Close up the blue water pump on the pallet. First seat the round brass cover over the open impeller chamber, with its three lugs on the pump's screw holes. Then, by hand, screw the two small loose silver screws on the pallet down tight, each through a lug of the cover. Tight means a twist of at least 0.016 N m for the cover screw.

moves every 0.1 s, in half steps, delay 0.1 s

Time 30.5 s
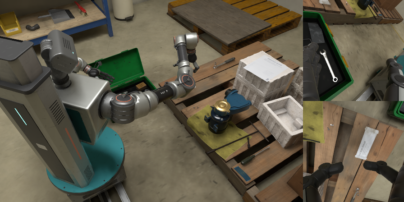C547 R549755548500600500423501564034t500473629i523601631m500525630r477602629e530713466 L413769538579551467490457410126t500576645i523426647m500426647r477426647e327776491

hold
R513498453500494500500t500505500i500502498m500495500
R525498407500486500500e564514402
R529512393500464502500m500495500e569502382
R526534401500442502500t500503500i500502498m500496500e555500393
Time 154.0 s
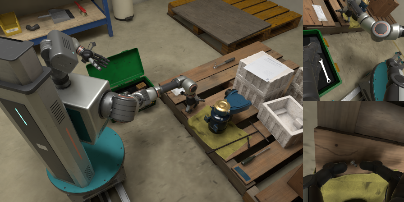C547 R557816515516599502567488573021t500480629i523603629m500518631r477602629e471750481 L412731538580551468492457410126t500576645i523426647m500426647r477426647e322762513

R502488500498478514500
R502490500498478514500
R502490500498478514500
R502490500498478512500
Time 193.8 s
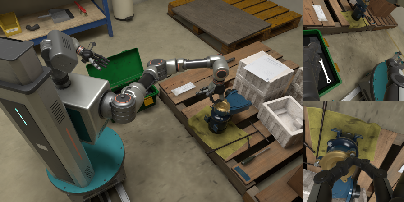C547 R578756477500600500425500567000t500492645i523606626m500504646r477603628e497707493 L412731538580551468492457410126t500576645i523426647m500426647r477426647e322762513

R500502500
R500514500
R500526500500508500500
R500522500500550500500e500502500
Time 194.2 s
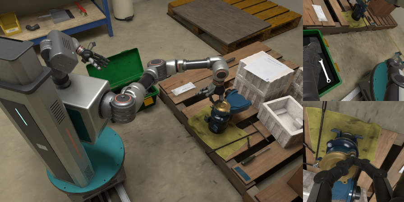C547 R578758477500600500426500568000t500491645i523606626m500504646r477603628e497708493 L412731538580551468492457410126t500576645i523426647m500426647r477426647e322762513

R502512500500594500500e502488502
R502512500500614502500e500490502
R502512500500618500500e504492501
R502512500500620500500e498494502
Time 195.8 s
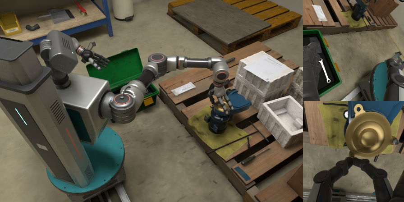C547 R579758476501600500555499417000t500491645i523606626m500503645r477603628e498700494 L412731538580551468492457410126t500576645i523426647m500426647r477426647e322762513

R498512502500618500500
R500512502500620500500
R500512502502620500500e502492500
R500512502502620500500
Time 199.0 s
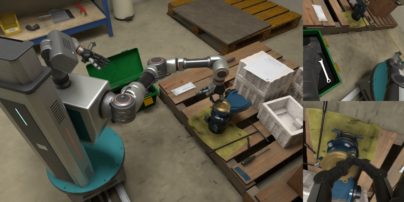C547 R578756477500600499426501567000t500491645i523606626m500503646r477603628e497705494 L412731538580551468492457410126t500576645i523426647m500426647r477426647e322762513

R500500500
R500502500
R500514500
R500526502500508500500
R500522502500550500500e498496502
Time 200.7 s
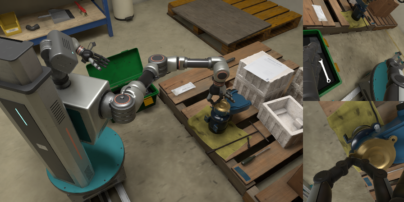C547 R579759476500600499600500492000t500491645i523606626m500503645r477603628e498700494 L412731538580551468492457410126t500576645i523426647m500426647r477426647e322762513

R498510500500618500500e496500501
R498510500502618500500e500500500
R498510500502620500500e502494500
R498512500500620500500
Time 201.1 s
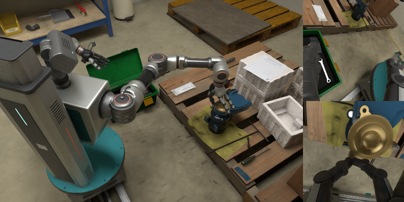C547 R579759476500600500565499424000t500491645i523606626m500503645r477603628e498700494 L412731538580551468492457410126t500576645i523426647m500426647r477426647e322762513

R498512502500618500500
R498510502500618500500
R498510502500620500500e498494502
R498512502500620500500
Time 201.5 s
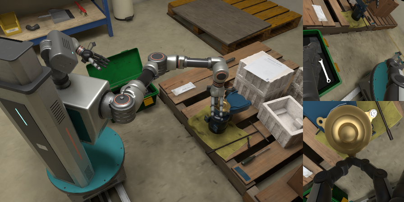C547 R579759476500600500481500402000t500491645i523606626m500503645r477603628e498699495 L412731538580551468492457410126t500576645i523426647m500426647r477426647e322762513

R497510504500610500500
R499500504500568500500
R500492502500518500500
R500490500500456502500
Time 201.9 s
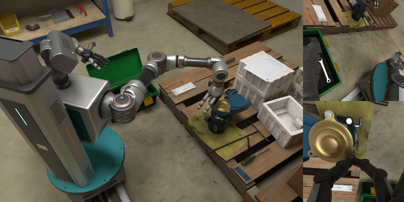C547 R578758476500600499420500440000t500491645i523606626m500503646r477603628e497697495 L412731538580551468492457410126t500576645i523426647m500426647r477426647e322762513

R502492498500406502500e504492499
R502496498500386500500
R502496498500382500500
R502496500500382500500
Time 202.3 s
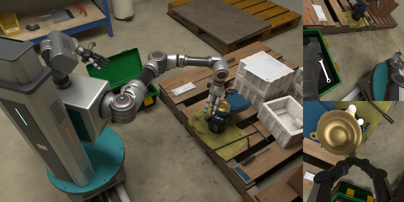C547 R578757476500600500464500407000t500491645i523606626m500503646r477603628e497696495 L412731538580551468492457410126t500576645i523426647m500426647r477426647e322762513

R502498500500382500500e504500499
R502498500500382500500
R502500500500382502500
R502500502500382502500
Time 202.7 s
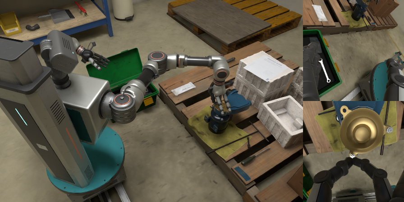C547 R579756476500600500551499414000t500491645i523606626m500503646r477603628e498697495 L412731538580551468492457410126t500576645i523426647m500426647r477426647e322762513

R502500502500382500500e500502500
R502500502500382500500
R500500502500382500500
R500500502500382500500e500502500
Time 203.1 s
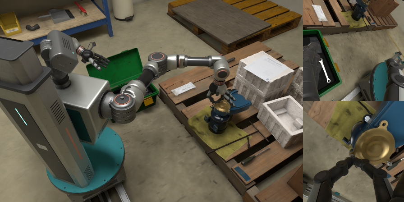C547 R579756476500600499599500486000t500491645i523606626m500503646r477603628e498698494 L412731538580551468492457410126t500576645i523426647m500426647r477426647e322762513

R500500502500382502500
R498500502500384502500
R498502502500384500500e496504501
R498500502500382500500
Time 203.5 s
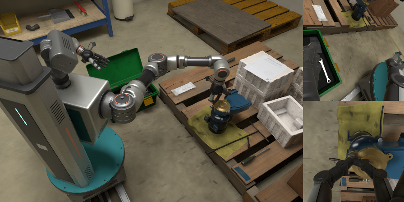C547 R579756477500600500573500569000t500491645i523606626m500503646r477603628e498700494 L412731538580551468492457410126t500576645i523426647m500426647r477426647e322762513

R498500502500382502500
R498502500500382502500e498506500
R498500500500382500500
R498500500500382500500
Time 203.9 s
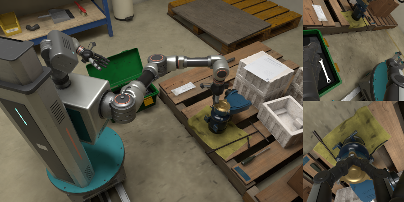C547 R578756477500600500480500598000t500491645i523606626m500503646r477603628e497701494 L412731538580551468492457410126t500576645i523426647m500426647r477426647e322762513

R498500498500390500500e498508500
R500500498500432500500
hold
hold
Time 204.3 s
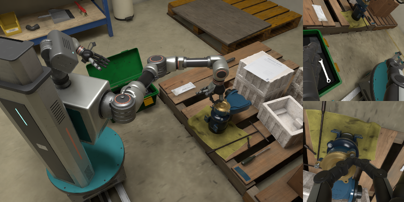C547 R578756477500600500427500568000t500491645i523606626m500503646r477603628e497702494 L412731538580551468492457410126t500576645i523426647m500426647r477426647e322762513

R500500500500500500500
hold
hold
R500516500
R500528500500508500500
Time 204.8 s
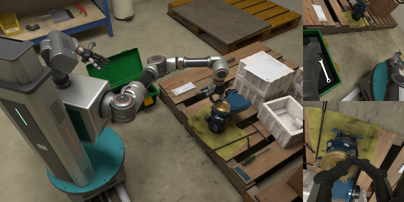C547 R578756477500600500425500567000t500491645i523606626m500503646r477603628e497703494 L412731538580551468492457410126t500576645i523426647m500426647r477426647e322762513

R500522500500550500500
R502510500500594500500e498492502
R502510500500614500500e500488502
R502510500500620500500e502494500
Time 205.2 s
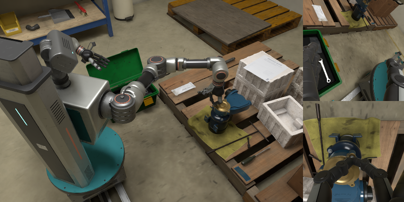C547 R578759477500600500454500589000t500491645i523606626m500503646r477603628e497703494 L412731538580551468492457410126t500576645i523426647m500426647r477426647e322762513

R502510500500620500500e502494500
R502510498500620500500
R500508498500620500500
R500508498502618500500
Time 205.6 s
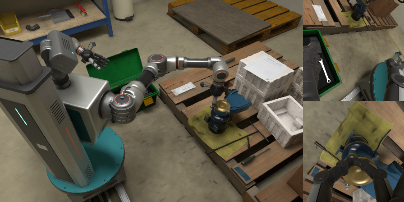C547 R579759477501600499541500591000t500491645i523606626m500503646r477603628e497701494 L412731538580551468492457410126t500576645i523426647m500426647r477426647e322762513

R500510498502618500500
R500510498500620500500e502490500
R500510498500620500500
R500510500502618500500
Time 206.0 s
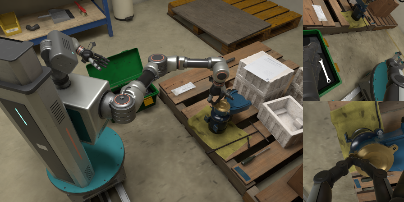C547 R579759476501600499597500525000t500491645i523606626m500503646r477603628e498700494 L412731538580551468492457410126t500576645i523426647m500426647r477426647e322762513

R498510500500618500500
R498510500500618500500
R498510500500618500500e496498501
R498510500500620500500e498490502
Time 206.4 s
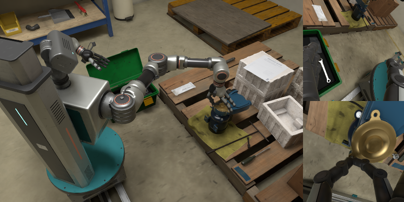C547 R579759476500600500573500431000t500491645i523606626m500503646r477603628e498699494 L412731538580551468492457410126t500576645i523426647m500426647r477426647e322762513

R498510500500620500500
R498510502500618500500
R498510502500618500500
R500510502500620500500
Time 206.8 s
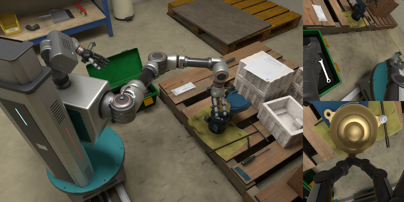C547 R578759476500600499503499400000t500491645i523606626m500503646r477603628e498698495 L412731538580551468492457410126t500576645i523426647m500426647r477426647e322762513

R500510502500620500500e496496501
R499508504500610500500e496494501
R500500502500568500500e496496501
R502490500500516500500
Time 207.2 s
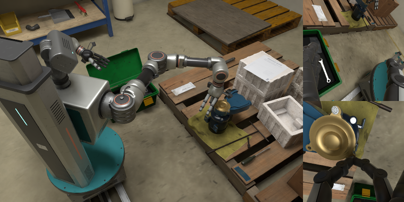C547 R578759476500600500425500434000t500492645i523606626m500504646r477603628e497697495 L412731538580551468492457410126t500576645i523426647m500426647r477426647e322762513

R502488500500456500500
R502492500500406500500
R502496498500386500500e500496500
R502496498500382500500
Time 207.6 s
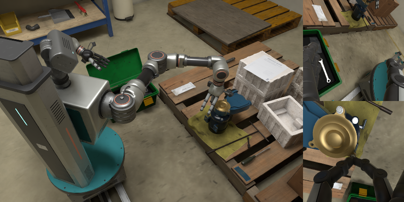C547 R578757476500600500445500417000t500492645i523606626m500504646r477603628e497697495 L412731538580551468492457410126t500576645i523426647m500426647r477426647e322762513

R502496500500382500500
R502498500500382500500e504500499
R502498500500382500500
R502498500500382500500
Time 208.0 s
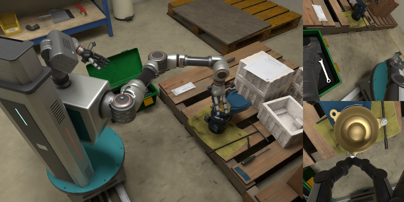C547 R579756476500600500531500405000t500492645i523606626m500504646r477603628e498696495 L412731538580551468492457410126t500576645i523426647m500426647r477426647e322762513

R502502502498382500500e500502500
R502500502500382500500
R500500502500382502500
R500502502500384502500e498504500
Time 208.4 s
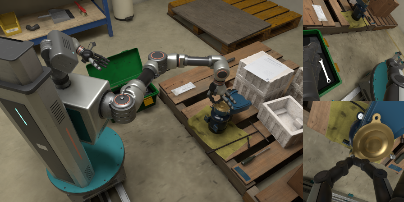C547 R579756476500600500594500465000t500492645i523606626m500504646r477603628e498697495 L412731538580551468492457410126t500576645i523426647m500426647r477426647e322762513

R500500502500384500500
R500498502500382500500
R498500502500382500500e496502501
R498502502500382500500
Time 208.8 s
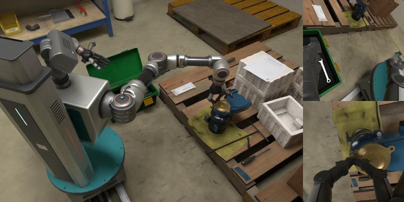C547 R579756477500600500586500551000t500492645i523606626m500504646r477603628e498698495 L412731538580551468492457410126t500576645i523426647m500426647r477426647e322761513

R498500502500382502500e500502500
R498502502498382502500
R498500500500382500500
R498500500500382500500e500502500
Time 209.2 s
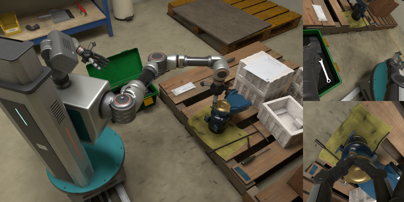C547 R579756477500600499502501600000t500492645i523606626m500504646r477603628e497700495 L412731538580551468492457410126t500576645i523426647m500426647r477426647e322762513

R498500500500382500500
R498500500500392500500
R498500498498432502500
hold
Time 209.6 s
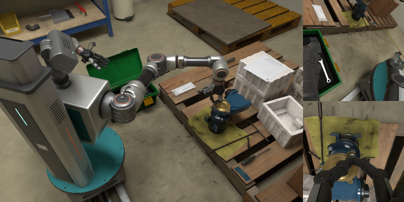C547 R578756477500600500433500574000t500492645i523606626m500504646r477603628e497700495 L412731538580551468492457410126t500576645i523426647m500426647r477426647e322762513

R500500500500498500500
hold
R500502500
R502514500
